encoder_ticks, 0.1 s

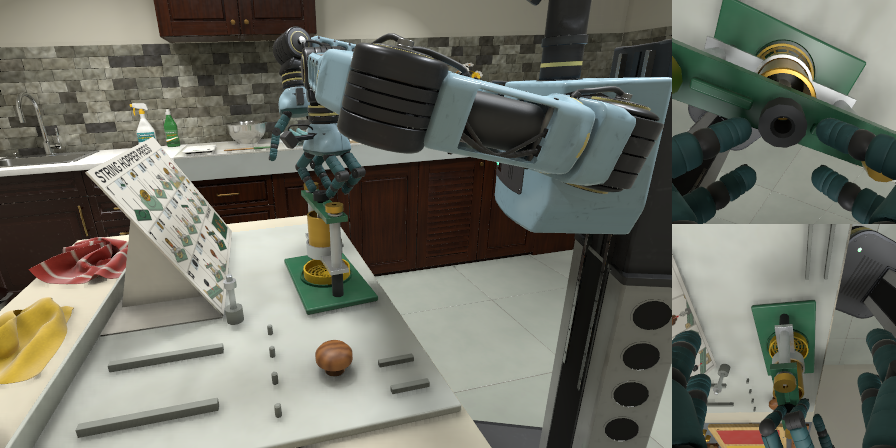R joints 114 22 -100 67 -55 93 23, 528 -71 241, -10 24 -97, -92 -38 0, 112, tips 18 -66 131, 19 66 131, -19 66 131, -19 -66 131. L joints 105 30 -89 99 -76 97 31, 443 73 182, 0 0 -100, 77 -64 0, 38, tips 19 27 111, 19 -27 111, -19 -26 111, -19 27 111. Torso joints 656. Base. Camera 295 754 377, 19 -92 -34, -98 -18 -4
3349,2299,914,2806,1418,3104,2310,112,18,-66,131,19,66,131,-19,66,131,-19,-66,131,3246,2387,1040,3180,1186,3147,2398,38,19,27,111,19,-27,111,-19,-26,111,-19,27,111,656,0,0,2048

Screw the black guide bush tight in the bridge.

3349,2299,914,2806,1418,3104,2310,112,18,-66,131,19,66,131,-19,66,131,-19,-66,131,3259,2370,1020,3152,1195,3136,2673,38,19,27,111,19,-28,112,-19,-26,111,-19,27,111,656,0,0,2048
